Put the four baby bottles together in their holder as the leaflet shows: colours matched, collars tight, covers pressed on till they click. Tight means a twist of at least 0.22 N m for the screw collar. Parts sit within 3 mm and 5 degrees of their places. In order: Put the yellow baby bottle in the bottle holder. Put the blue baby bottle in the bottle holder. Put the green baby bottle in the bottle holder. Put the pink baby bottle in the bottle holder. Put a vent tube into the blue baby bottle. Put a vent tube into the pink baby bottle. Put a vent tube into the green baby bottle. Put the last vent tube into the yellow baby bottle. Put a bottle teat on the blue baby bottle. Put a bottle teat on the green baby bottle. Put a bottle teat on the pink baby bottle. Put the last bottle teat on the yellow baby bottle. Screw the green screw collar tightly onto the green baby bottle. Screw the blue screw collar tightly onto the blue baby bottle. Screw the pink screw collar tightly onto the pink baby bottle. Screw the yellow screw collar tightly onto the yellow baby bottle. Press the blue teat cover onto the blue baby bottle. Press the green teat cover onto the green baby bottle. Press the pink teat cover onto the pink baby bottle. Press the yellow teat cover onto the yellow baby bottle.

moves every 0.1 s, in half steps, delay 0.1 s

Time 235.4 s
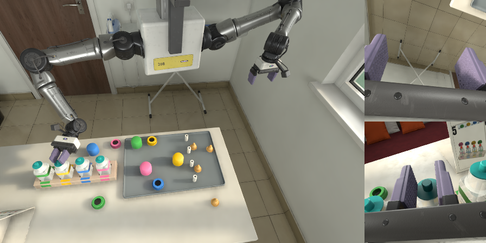C549 R382698357488502401401500512027e352637446 L602646440500600500404500472094e638590513

R508484537503498501500
R525476541511490498500
R549474531520478498500
R583482525528468500500
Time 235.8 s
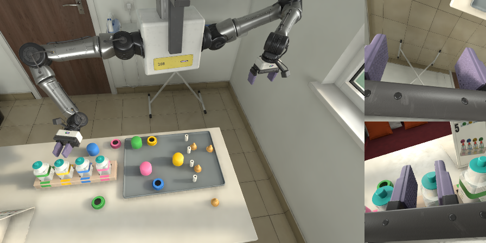C549 R385694364492507401400500508032e351633451 L602646440500600500404500473094e638590513

R614496527532460502500
R634508529533458504500
R641516529534458505500
R641522529533460508500
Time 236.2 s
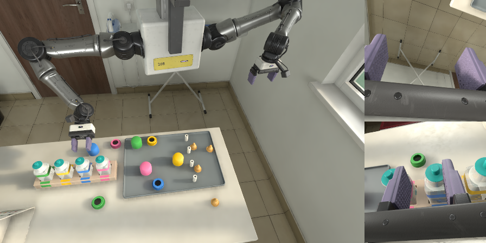C549 R409693370518529406402499481044e350630454 L602646440500600500404500472094e638590513

R639524528531460509500
R639524528531460512500
R637522529530460515500
R632522530528460516500e538540416
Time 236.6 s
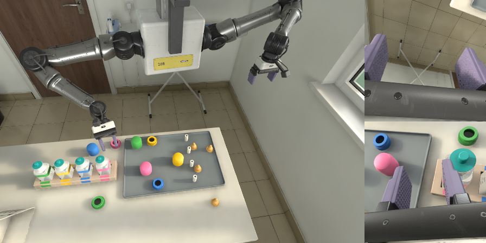C549 R437698376539551423411499454044e353636444 L602646440500600500404500472094e638590513

R628522530529462517500
R630520529527462521500
R632520533525460522500
R631520531523460523500
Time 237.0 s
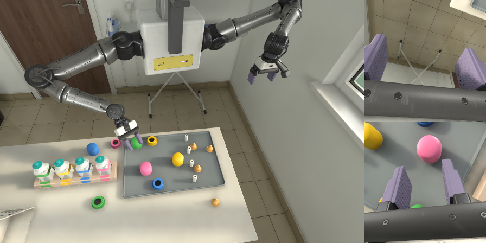C549 R464703382549570447427499431044e363644425 L602646440500600500404500473094e638590513

R627520528522462524500e614508382
R626520527521462527500
R627520524518462529500
R628520526516460530500
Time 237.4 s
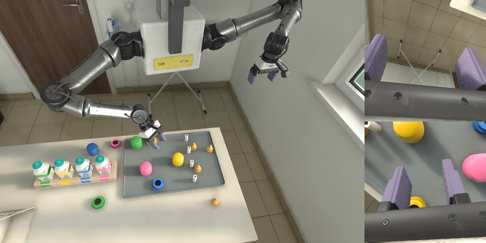C549 R491707388546585472449499414044e387647401 L602646440500600500404500472094e638590512

R627520528513460529500e667486425
R624520531511462530500e670482442
R623520529510462532500e674486460
R624522528508462533500e674494479
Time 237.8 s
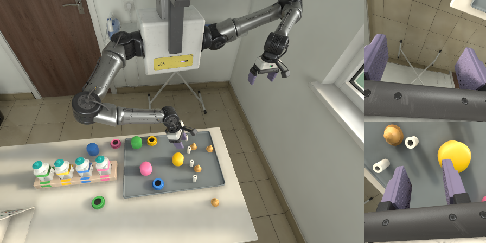C549 R517711394531595491475499403044e421645385 L602646440500600500404500472094e638590512

R622522524505460532500e676496497
R616526521502462531500
R601530516501466529500
R570532511500472523500
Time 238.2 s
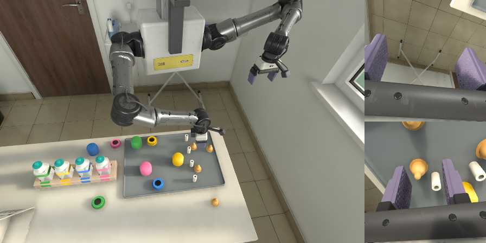C549 R541717399509600500503500400044e457644384 L602646440500600500404500472094e638590512

R538528505498480515500
R512518500
hold
hold
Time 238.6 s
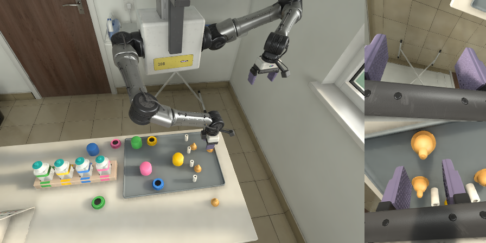C549 R549721401499600500515500401044e473647389 L602646440500600500404500473094e638590513

R500500500
R503502501
R510514501
R518528503
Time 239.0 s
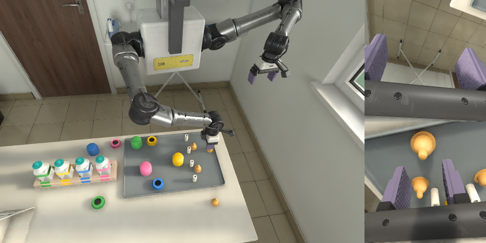C549 R549722401499600500515500401044e473647389 L602646440500600500404500472094e638590513

R522542505
R519548505500500500475
R510542501
R502528499e509510506
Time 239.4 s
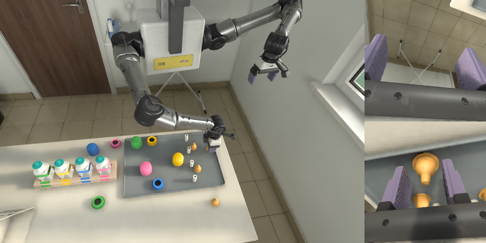C549 R553730401499600500515500401044e477653392 L602646440500600500404500472094e638590513

R499512498
hold
hold
hold
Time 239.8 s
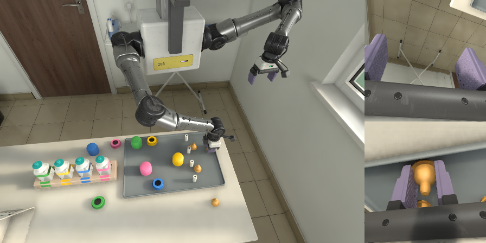C549 R553733401499600500515500401026e478654393 L602646440500600500404500473094e638590513

R500486500
R502468499
R502452499500500500490
R500446500
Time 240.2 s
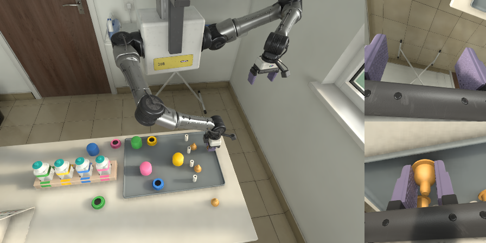C549 R553729401499600500515500401026e478653392 L602646440500600500404500472094e638590513

R500456500
R498474501
R500488500
hold
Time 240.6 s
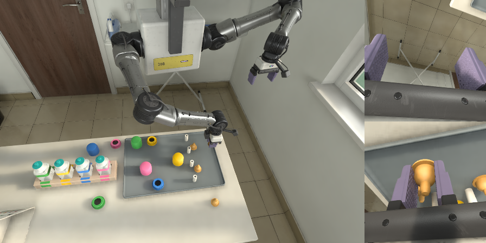C549 R553721401499600500515500401026e477648391 L602646440500600500404500472094e638590513

R500500500
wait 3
R479488496
R454474490
R421466478e426464470
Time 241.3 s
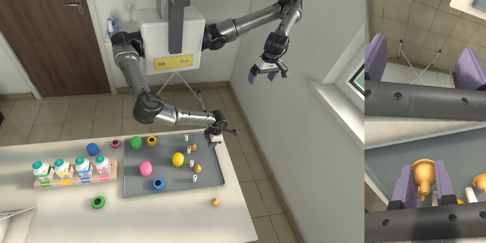C549 R552720401499600500515500401026e475647390 L603646440500600500404500472094e638590513

R396468471e399460468
R379468466e385462472
R372470465
R370472466
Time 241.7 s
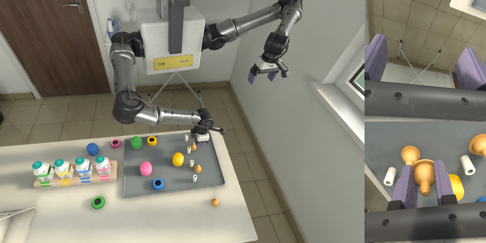C549 R532713396500600500515500401026e456640384 L602646440500600500404500473094e638590513

R369476469
R370476471e372468509
R368474470
R368472467
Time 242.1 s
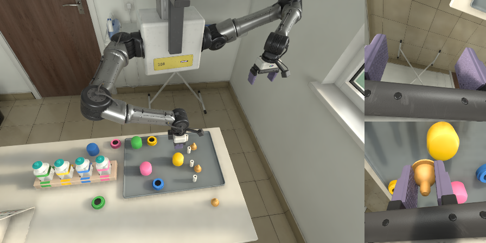C549 R506708389500600500515500401026e429634383 L602646440500600500404500472094e638590513

R369474465
R372476465e376480549
R371476468e387480557
R369474469e388480566
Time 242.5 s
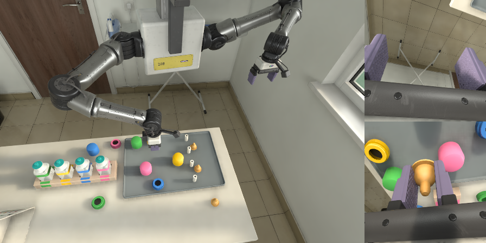C549 R479702382500600500515500401026e402629391 L602646440500600500404500472094e638590513

R368474467
R369474469498502501500
R369474469
R368472467
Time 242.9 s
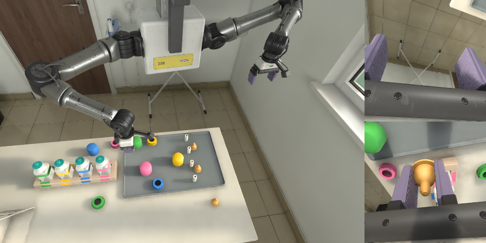C549 R452697375500600500514500401026e379626405 L602646440500600500404500472094e639590512

R369476465
R371482464
R374490466
R385502469
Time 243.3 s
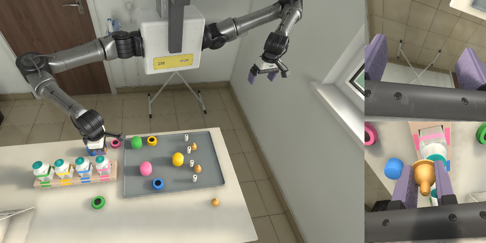C549 R424692368500600499514499401026e365628421 L602646440500600500404500472094e639590512

R402514473
R436522483
R469524491
R491518496
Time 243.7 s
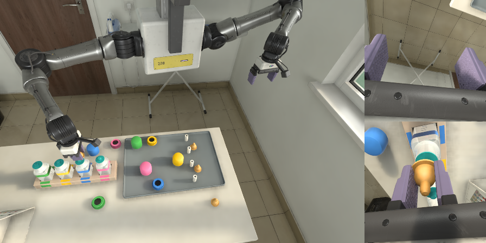C549 R404693362500600500514500401026e360629429 L602646440500600500404500472094e638589512

hold
hold
hold
R501514502
R499526503502500499500
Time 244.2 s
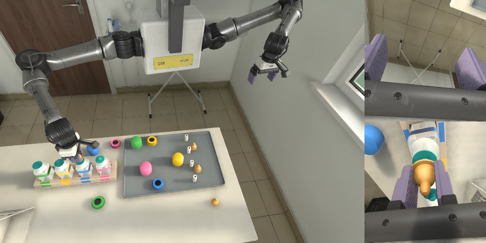C549 R403696362499600499514499401026e360630429 L602646440500600500404500472094e638589512

R499530503
R498522501
R500514500
hold
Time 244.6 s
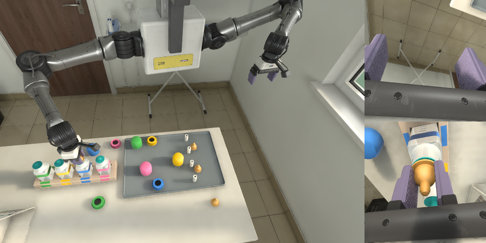C549 R403701362500600500514500401026e360631428 L602646440500600500404500472094e638589512

hold
R500500500500500500514
hold
hold
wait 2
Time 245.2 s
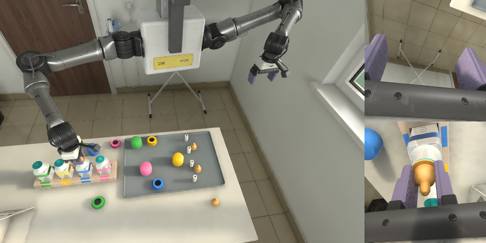C549 R403701362500600500514500401026e360631428 L602646440500600500404500472094e638589512

hold
hold
hold
R500482500
R501460502
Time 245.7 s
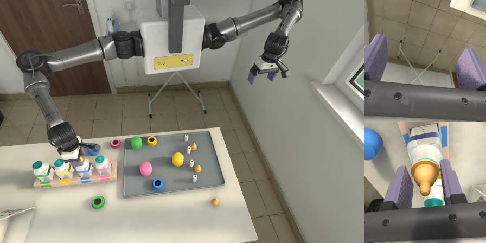C549 R403701362500600500514500401040e360631428 L602646440500600500404500472094e638589512

R500438500
R498428501
R500434500
R502452499
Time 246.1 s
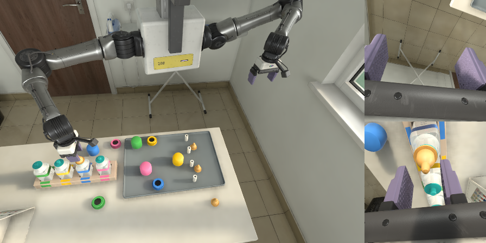C549 R403690362500600500514500401040e359629430 L602646440500600500404500472094e638589512

R500484500
R500508500
R498516501
hold
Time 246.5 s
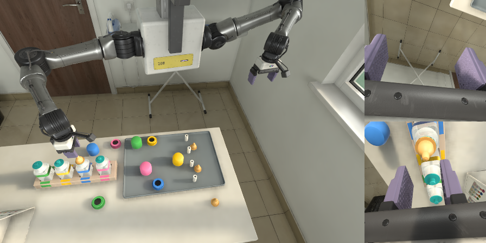C549 R403685362500600500514500401040e359629430 L602646440500600500404500472094e638589512

hold
R500500500
B500500501
B500503509
B501509525
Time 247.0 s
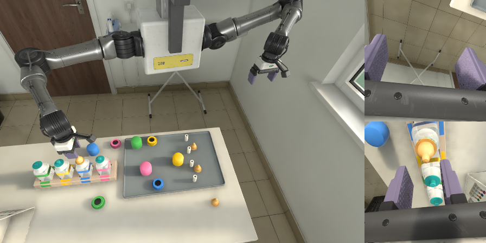C549 R403686362500600500514500401040e359629430 L602646440500600500404500472094e638589513

B502515543
B503520557
B505522566
B506523570
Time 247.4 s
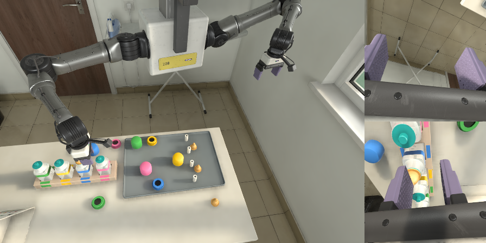C549 R423686354500600500525500403040e373629417 L614646453500600500407500462094e642589529

B506522568
B507520559
B507515546
B504509530
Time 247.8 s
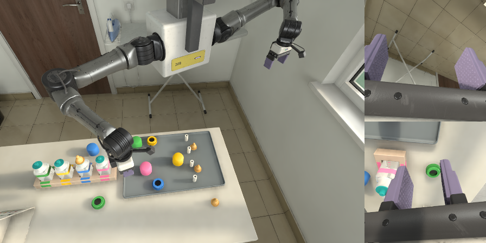C549 R463686344500600500543500410040e401629396 L631646477500600500416500445094e644590557

hold
hold
hold
hold
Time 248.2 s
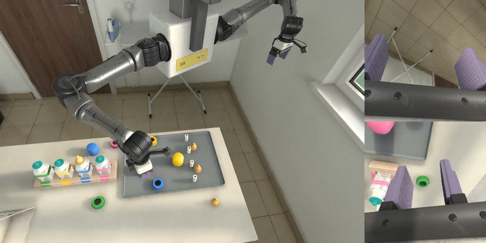C549 R474686342500600500547500412040e409629390 L634646484500600500419500441094e643590564

hold
hold
hold
R502500499500500500504
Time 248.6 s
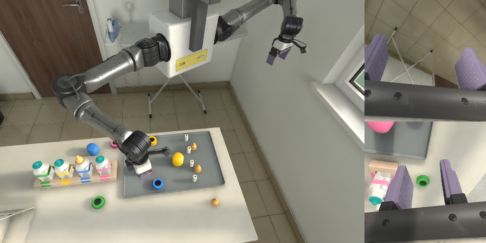C549 R473686342500600500547500412040e409629390 L634646484500600500419500441094e643589564

R520500498
R541502494
R573514486
R597528479
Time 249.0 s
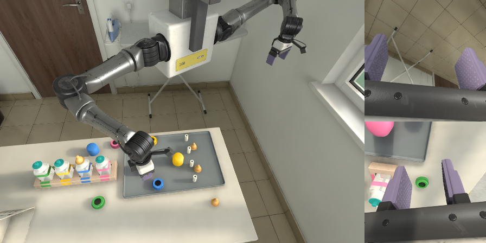C549 R477686341500600500547500412044e412629388 L634646484500600500419500441094e643589564

R612544477
R612552477
R615556477e609512448
R617554476
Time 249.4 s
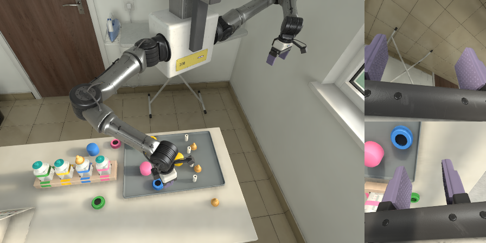C549 R499694337499600500547501412044e430630377 L634646483500600500419500441094e643589564

R617554476
R615556477
R614560480
R612564481
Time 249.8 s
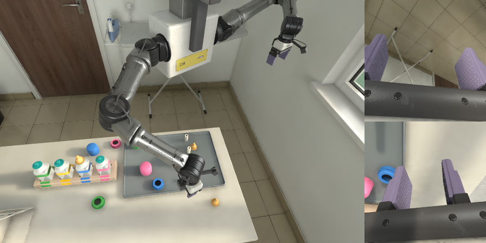C549 R523706332499600501547501412044e454635369 L634646483500600500419500441094e643589564

R605564484
R589558486e610538508
R561548489
R534534494
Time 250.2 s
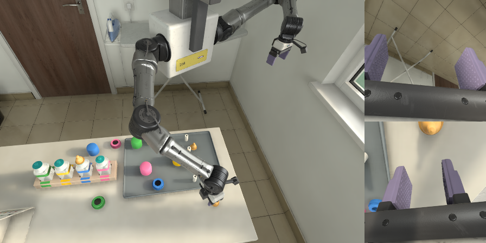C549 R544719329500600501547501412044e479644369 L634646483500600500419500441094e643589564

R510520497
R502506499498498501500
R499500498
hold
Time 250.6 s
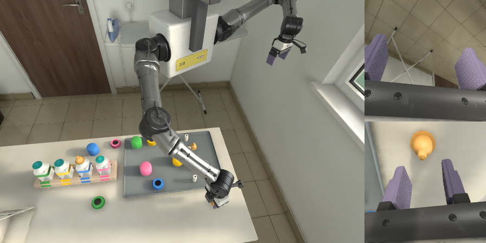C549 R548724329499600500548500412044e485647370 L634646484500600500419500441094e643590564

R503502501
R510514505
R518528510
R522540513499502498500
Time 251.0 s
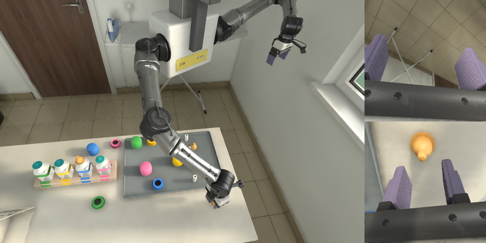C549 R549724329499600500548500412044e486648371 L634646483500600500419500441094e643590564

R518544510499502498475
R509540506
R502526499
R499512498
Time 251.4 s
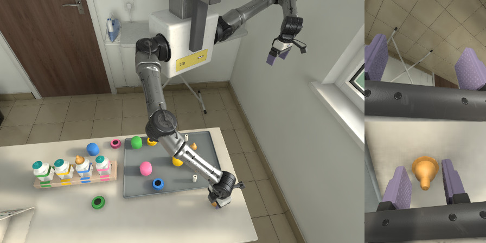C549 R553733331500600500547500412044e491654373 L634646484500600500419500441094e643590564

hold
R499500498
hold
R500500500
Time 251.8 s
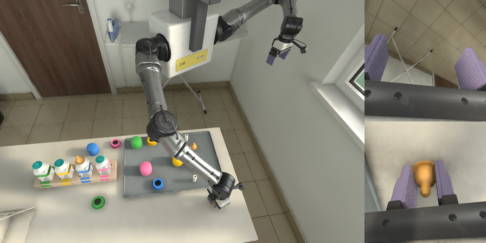C549 R553734331500600500547500412027e492655373 L634646483500600500419500441094e643590564

hold
R500498500500500500490
R500484500
R500466500
R502448499
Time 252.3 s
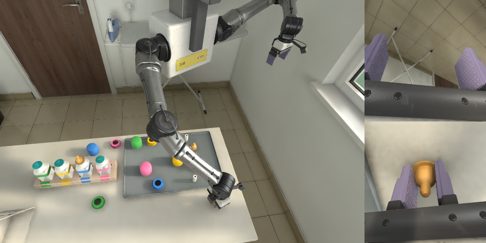C549 R553734331500600500547500412026e491654373 L634646484500600500419500441094e643590564

R502444499e488462488
R502456499
R500474500
R499490503
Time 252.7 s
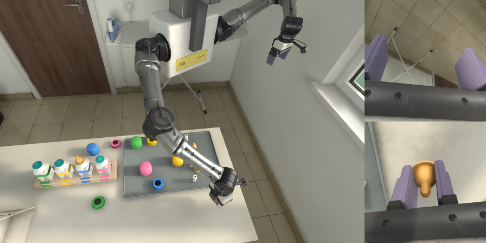C549 R553723331500600499547499412026e488647371 L634646483500600500419500441094e643589564

hold
hold
hold
R480486502
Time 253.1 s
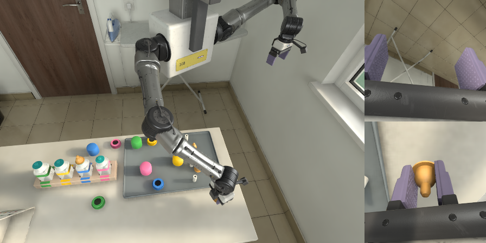C549 R553722331500600500547500412026e488647371 L634646483500600500419500441094e643589564

R455474506
R417466510
R390466515501502502500
R372468521e369464500
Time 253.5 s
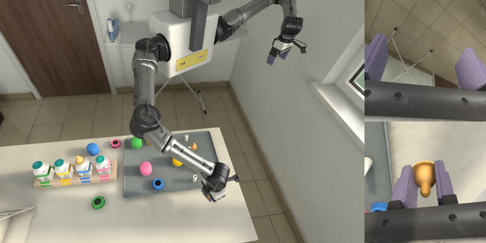C549 R541717332500600499547499412026e477643369 L634646483500600500419500441094e643590564

R366472522e366464511
R364474522502502499500
R363474520
R364472519500502500500
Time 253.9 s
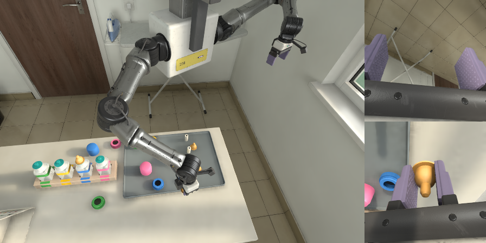C549 R514711336500600499546499411026e449636370 L634646483500600500419500441094e643589564

R365474521
R368476521501502502500
R367478520
R367480515
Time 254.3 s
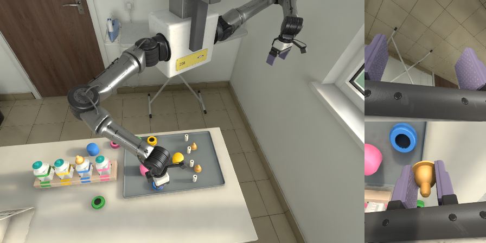C549 R486705340500600499545499411026e423633380 L634646483500600500419500441094e643589564

R366478513500502500500
R367476515
R369476519500502500500
R370476520501502502500
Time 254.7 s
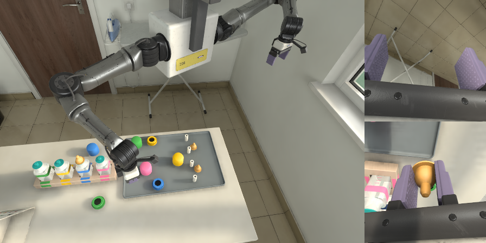C549 R458700343500600499544499410026e403632396 L634646483500600500419500441094e643589564

R369474519e440504586
R367472515500502500500e446508584
R365472516e454512579
R365474516501502502500e464508571
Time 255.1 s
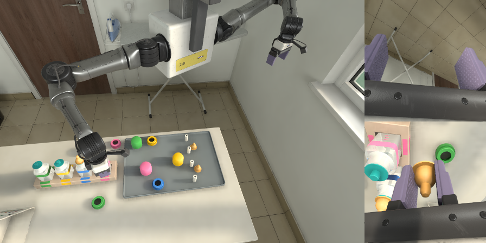C549 R431695347500600499543499410026e390632413 L634646484500600500419500441094e643590564

R368478517501502502500
R369478516
R368480517500502500500
R364482519
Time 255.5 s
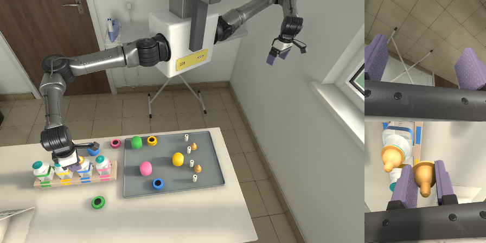C549 R403690350500600500542500409026e383633427 L634646484500600500419500441094e643589564

R364484519500504500500e488504535
R367490520e492504526
R371500519499502503500e496504516
R391522517499502503500e499506503
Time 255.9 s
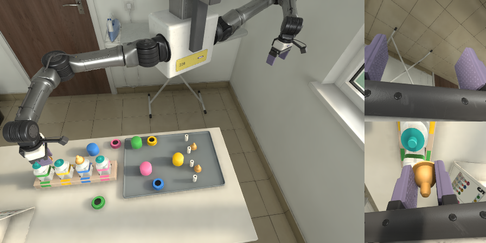C549 R375687354501600500540500408026e380634434 L634646484500600500419500441094e643590564

R418542512
R456544508
R483534503
R497518499
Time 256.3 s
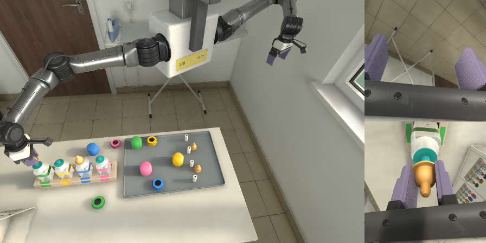C549 R361694356500600500539500408026e381635434 L634646483500600500419500441094e643589564

hold
hold
hold
R502514499500502500500
R502526496
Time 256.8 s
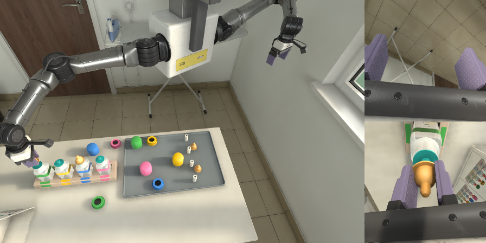C549 R360696356500600500539500408026e381635434 L634646483500600500419500441094e643589564

R502530496
R502524499
hold
R499504503
